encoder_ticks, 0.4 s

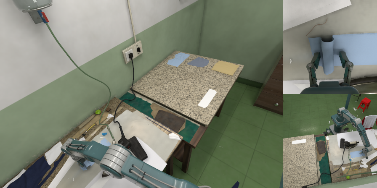R joints 3 66 51 0 63 16, 702 -31 795, 0 0 -100, -32 -95 0, 45. Base. Camera 131 117 1636, 37 -64 -67, -92 -37 -15
2078,2794,2632,2047,2766,2232,45,0,0,2048

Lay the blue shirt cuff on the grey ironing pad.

2076,2800,2627,2047,2766,2235,55,0,0,2048
